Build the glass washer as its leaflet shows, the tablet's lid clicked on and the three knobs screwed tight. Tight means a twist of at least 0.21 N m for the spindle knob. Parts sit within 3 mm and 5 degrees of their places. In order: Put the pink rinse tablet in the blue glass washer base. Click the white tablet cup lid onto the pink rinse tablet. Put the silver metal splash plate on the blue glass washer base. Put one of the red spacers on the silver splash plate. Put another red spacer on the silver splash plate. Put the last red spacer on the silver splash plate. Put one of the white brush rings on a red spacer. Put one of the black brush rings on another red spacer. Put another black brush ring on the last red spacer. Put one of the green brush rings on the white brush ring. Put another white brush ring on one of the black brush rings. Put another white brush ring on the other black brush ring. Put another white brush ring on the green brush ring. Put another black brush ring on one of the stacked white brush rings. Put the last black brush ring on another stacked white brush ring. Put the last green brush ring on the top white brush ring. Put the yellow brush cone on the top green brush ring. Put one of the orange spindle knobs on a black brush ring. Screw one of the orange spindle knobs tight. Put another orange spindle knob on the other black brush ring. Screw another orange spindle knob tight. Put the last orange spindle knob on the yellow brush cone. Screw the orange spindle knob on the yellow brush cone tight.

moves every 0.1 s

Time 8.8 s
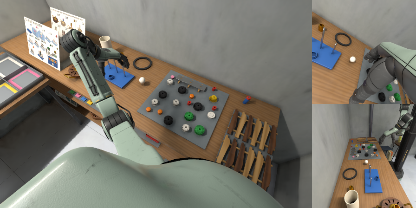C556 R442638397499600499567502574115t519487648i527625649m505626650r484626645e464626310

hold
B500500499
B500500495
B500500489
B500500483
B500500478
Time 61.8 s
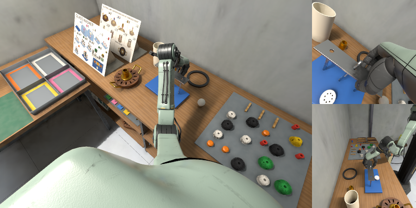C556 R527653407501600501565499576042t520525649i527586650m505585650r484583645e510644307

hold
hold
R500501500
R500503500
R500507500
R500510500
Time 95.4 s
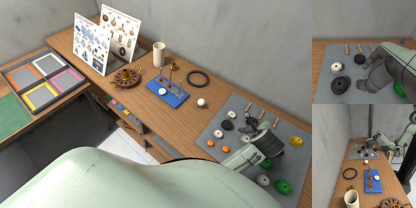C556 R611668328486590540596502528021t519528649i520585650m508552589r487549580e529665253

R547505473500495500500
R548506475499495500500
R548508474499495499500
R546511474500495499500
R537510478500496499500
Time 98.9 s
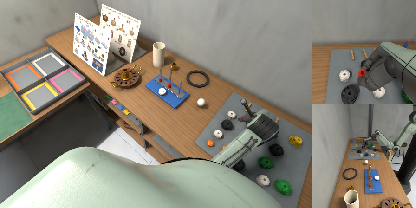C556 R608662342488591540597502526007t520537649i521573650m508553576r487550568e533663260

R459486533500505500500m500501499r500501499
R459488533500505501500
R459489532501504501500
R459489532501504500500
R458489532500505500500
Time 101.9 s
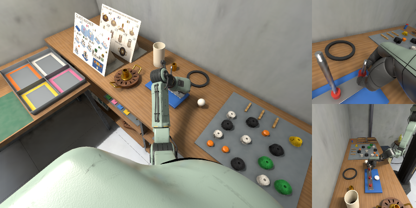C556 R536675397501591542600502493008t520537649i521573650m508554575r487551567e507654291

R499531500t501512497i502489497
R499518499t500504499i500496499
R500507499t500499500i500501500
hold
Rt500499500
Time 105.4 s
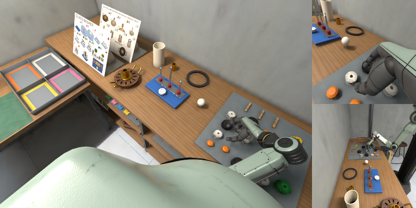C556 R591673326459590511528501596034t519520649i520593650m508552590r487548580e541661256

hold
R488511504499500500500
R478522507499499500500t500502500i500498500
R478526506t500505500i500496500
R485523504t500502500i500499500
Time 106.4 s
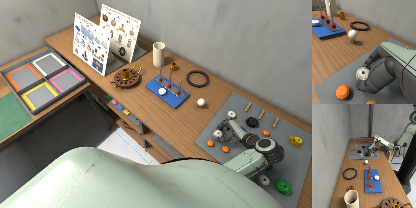C556 R582685329459591510527502596023t519527649i520585650m508552589r487548580e531664253

Rt500504500i500494500
Rt500503499i500496499
Rt501509498i502491498m500500497r500501497
R500498500t501515496i502486496m500499496r500500496
R499486501i502485497
R497474505t501516497i502485497m500500496r500500497
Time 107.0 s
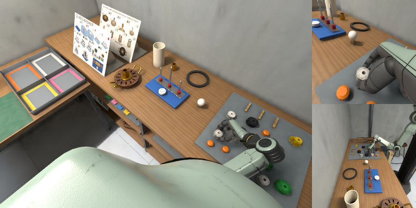C556 R582683329459591510527502596020t519528648i520583650m508552586r487548576e532664253

R490469515m500500496r500500497
R481468525500501500500m500500496r500500497
R475470533500502500500i502484496m500500496r500501497
R473473537500502500500m500500496r500501497
R473475538
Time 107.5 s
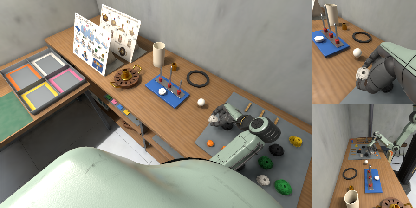C556 R571666343460591510529502596019t519529649i520583650m508552580r487549571e534662261

R473477538500501500500m500501497r500501497
R472475539500502500500
R470474539501502500500
R470474538501502500500m500501499r500501498
R471475537501502501500
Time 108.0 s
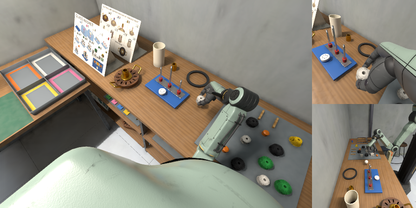C556 R555652365460591511532503595020t519529649i520583650m508553577r487551568e534658275

R474478538501502501500
R475480540
R473479541501502500500
R471478541
R469479541500502500500
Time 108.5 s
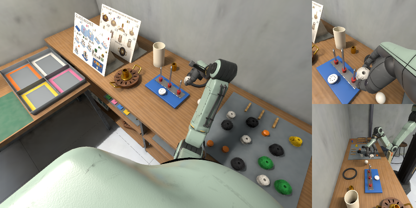C556 R539640387460591513535502594020t519529649i520583650m508554576r487551567e532650293

R468482540500503500500
R469486542501503499500
R471491542501503499500
R476497535501502500500
R483501524501502500500
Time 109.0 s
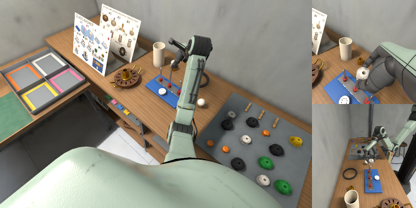C556 R523634409461591514539503592020t519529649i520583650m508554576r487551567e524641308

R492502512
hold
hold
hold
hold
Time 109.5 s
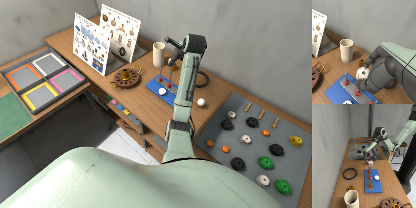C556 R521634413461591515540502591020t519529649i520583650m508554576r487551567e522640309

hold
R500505500
R500511499
R500514499
R500516500
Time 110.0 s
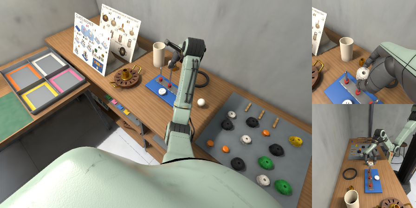C556 R521638412461591515540502591020t519529649i520583650m508554576r487551567e522642307

R500524500
R501532500
R501538499
R501542499
R501544501
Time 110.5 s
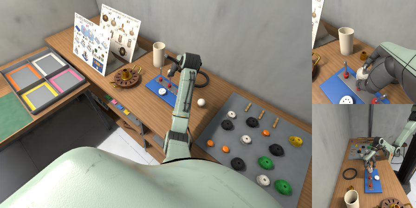C556 R521657412461591514540503592020t519529649i520583650m508554576r487551567e520648300

R501544502
R501536501
R501528500t501512498i501490498
R500517499t500504499i500497499
R499508499t499500500i500501500
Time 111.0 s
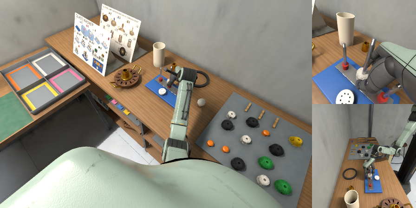C556 R521674412461591515540503592021t520528649i520582650m508554576r487551567e519652294

Rt500499500
Rt500499500i500501500
Rt500499500
Rt500497500i500503500
Rt500494500i500506500m500499504r500499504
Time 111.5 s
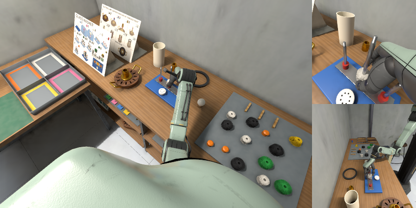C556 R521675412461591515540502591025t519525649i520585650m508554576r487551567e519653293

Rt500496500m500499508r500497507
Rm500498509r500497508
R500498500m499500507r500499507
R501486499m499500505r500500505
R504473497500501500500i500501500m500501504r500500504
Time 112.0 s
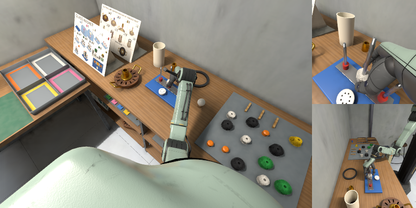C556 R521672412461591515540502591031t519521649i520591650m508552587r487548577e519652294

R514466492500506500500t501497500i500503500
R524466486500510500500t501499500i500501500
R529472478500514500500t500496500i499504500
R532482472500517500500t500499500i500501500
R533491467499518500500t500496500i500504500
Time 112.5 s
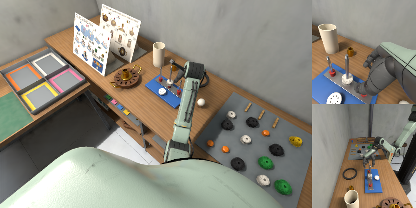C556 R532657405465591523556501583035t520519649i519594650m508553589r487548579e521653291

R532498465499518500500t500499500i500501500
R531503467500518500500t500496500i500504500
R531506468499518500500t500499500i500501500
R530509466499518500500t500497500i500503500
R529512464499518500500i500501500
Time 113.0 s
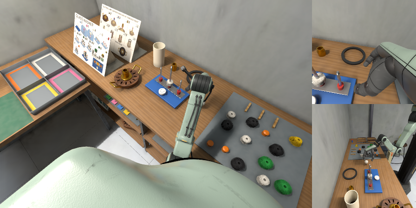C556 R552658385475591535583502555041t520515649i520597650m508553589r487548579e521659279

R529512463499518500500t500497500i500503500
R530512462499519500500t500499500i500501500
R530512462499519500500t500498500i500502500
R531513463499519499500
R532514463499519499500t500498500i500502500
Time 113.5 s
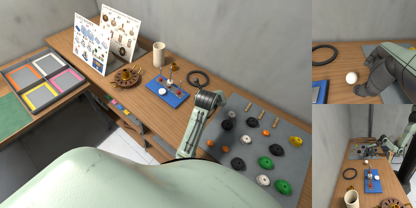C556 R568663367487591540596502526044t520513649i519600650m508553589r487548579e519664266

R533514462500518500500
R533514462500518500500
R532513462499519499500
R531512462499518499500
R530512461499517500500
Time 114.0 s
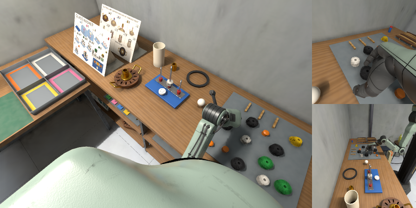C556 R589671344503590543599502489046t520511649i519601650m508553589r487548579e517666256

R525510468499514500500
R518509478499511499500
R509506489
R503502497
hold
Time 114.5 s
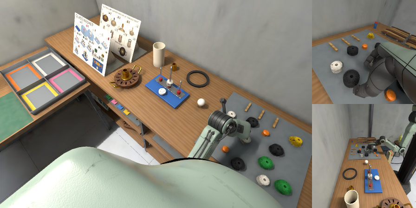C556 R597674334510591541596502473047t520511649i519601650m508553589r487548579e517667253

R500500500
R500502502
R502510510
R504518519500501500500t500501500i500498500
R504523519t500502500
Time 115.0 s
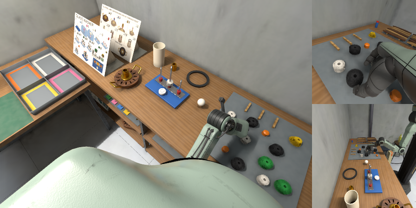C556 R599679338510591541596502472046t520511649i519601650m508553589r487548579e518666255

R503523513t500507500i501493500m500500498r500501498
R501514506t500502500i500498500m499500500r500500501
R499505501t500504500i500496500m500500501r500500501
Rt500504500i500495500
Ri500495500
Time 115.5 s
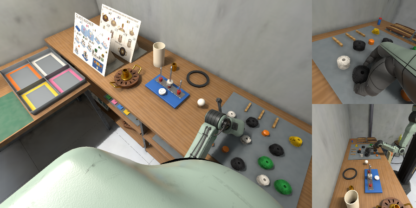C556 R599685342510591541596501472038t520517649i520595650m508553590r487548580e518666255

Rt500504500i500495500
Rt500502500i500497500
Rt500508499i500492499m500500497r500500497
R500500500t501514498i502487498m500499496r500500496
R500498500t501515498i502485498
R500488501t501516497i502483497m500500496r500500496
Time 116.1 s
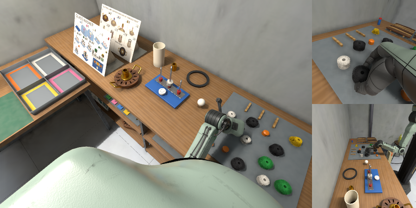C556 R599685342510591541596501472033t520520649i520591650m508552586r487548576e518666255

R498477503m500500496
R491472512500498500500m500500496r500500497
R483472522500496500500t501516498m500500496r500501497
R477474531500495501500
R474475536500495501500m500500496r500501497
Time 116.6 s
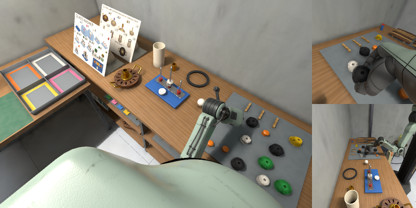C556 R593672349509591541597501476033t520520649i519591650m508552581r487549572e521664264

R474475537500495500500
R474475537500495500500i502484498m500501497r500501497
R474475538500495501500
R473475538500495501500
R471477537500496500500m500501499r500501499
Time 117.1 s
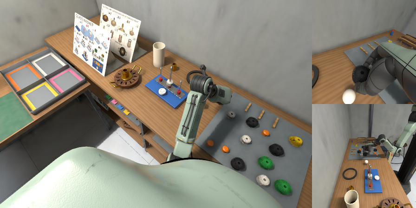C556 R578658370505591542599502485033t520520649i519591650m508553577r487550568e521658282

R470479536500496500500
R470479535501496501500
R470478534501497501500
R470479534500497500500
R470479534500497500500
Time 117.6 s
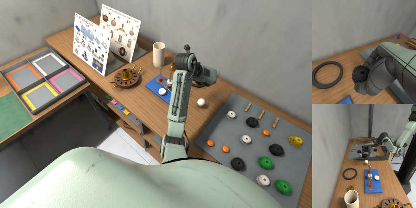C556 R561646389502591542600502491034t520520649i519591650m508554576r487551568e517649299

R468479535
R467480535501498500500
R466482533
R465484532
R462489531500501501500
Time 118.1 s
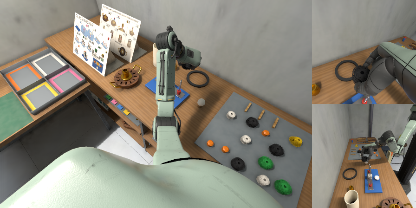C556 R540635410501591542600501494034t520520649i519591650m508554576r487551568e508636314

R458495530500502501500
R455503526501504500500
R455511521501506500500
R459522515500507500500
R465529510500508500500
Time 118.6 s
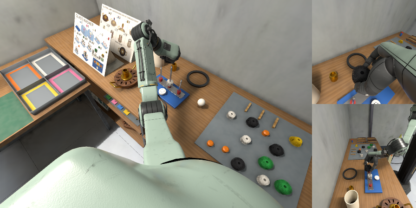C556 R517639423505591541599501484034t520520649i519591650m508554576r487551567e495625323

R473527504501508501500
R481520500501506501500
R490511499
R497503499
hold
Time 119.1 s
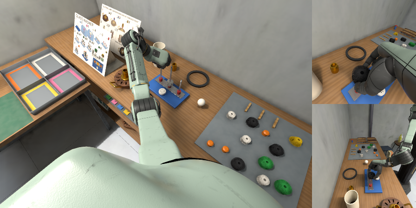C556 R508648424509590542597502475034t520520649i519591650m508554576r487551567e489623323

hold
R499506501
R498512502
R498515501t500516497
R498519500
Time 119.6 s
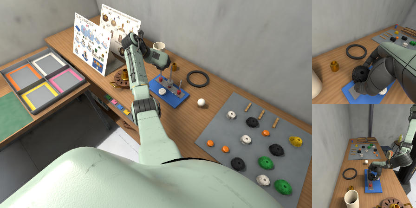C556 R507653425508591541597502476034t520520649i519591650m508554576r487551567e489623323

R499531501
R499542502500500500500
R499541502
R499533502t501511499i502487498
R499520501t501503500i501495500
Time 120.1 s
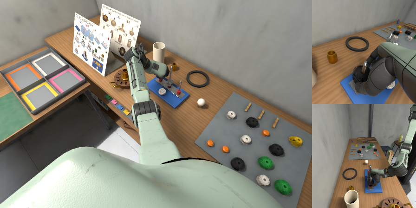C556 R507671425509591541597502475033t518521648i519592650m508554576r487551567e489625321

R499507500t501499500i500499500
R499501500t501499500i500500499
Rt501499500i500500499
Rt501498500
Rt500496500i500502501
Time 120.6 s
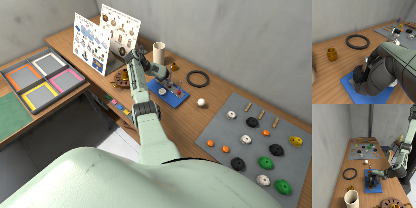C556 R506675425509591541597502475036t518519648i519594650m508554576r487551567e489626321

Rt500494500i500506500m500499504r500499503
Rt501496500i501506500m500499507r500498507
Ri501503500m500500507r500497508
R500498500i500499500m500500507r500498508
R499488499m500500506
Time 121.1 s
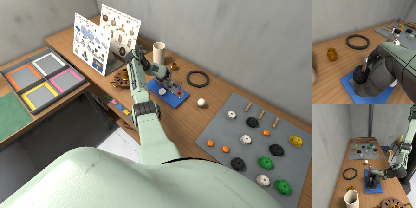C556 R506674425509591541597502475043t520514648i520600650m508553584r487548576e489626321

R497477495t500499500i500499500m500499505r500500503
R492477484
R487482473m500500502r500500501
R492486467i500501500
R503489466
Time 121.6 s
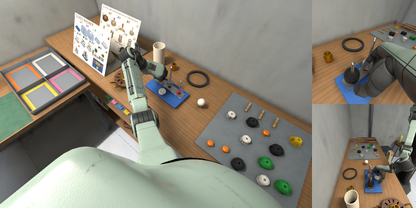C556 R503663415508590542597502476043t520513648i520599650m508553589r487548579e488634314

R509491465499499500500
R519494465t500499500
R530497465499499499500
R539500466499499499500
R544501468500499500500
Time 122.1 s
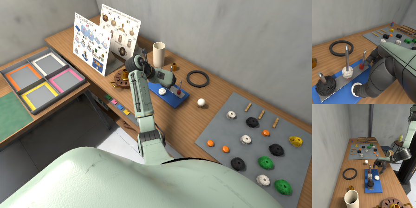C556 R515660396507591542598502478044t520513648i520600650m508553590r487548579e496648299

R546503470500499500500i500501500
R546505472
R547504474499499499500
R547503476
R546504477500499499500
